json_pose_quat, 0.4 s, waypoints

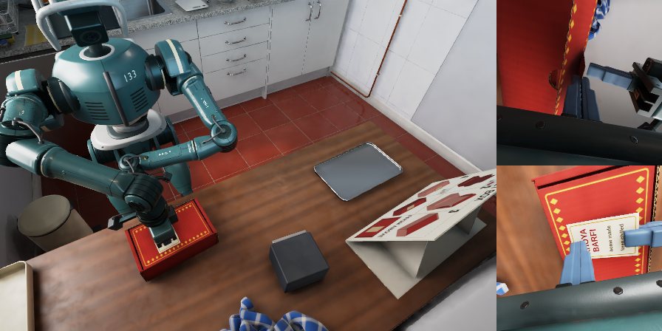R 561 -12 955, 0 0 -100, -100 -7 0, 0. L 490 -16 941, 98 7 -21, 21 1 98, 0. Base. Camera 963 12 1637, -58 32 -75, 47 88 1
{"right": {"position": [0.561, -0.012, 0.955], "rotation": [0.001, -0.730, 0.683, 0.002], "gripper": 0.000}, "left": {"position": [0.490, -0.016, 0.941], "rotation": [0.429, 0.531, 0.567, 0.460], "gripper": 0.000}, "base": [0.000, 0.000, 0.000]}

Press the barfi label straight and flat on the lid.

{"right": {"position": [0.561, -0.010, 0.953]}, "left": {"position": [0.490, -0.016, 0.939]}}
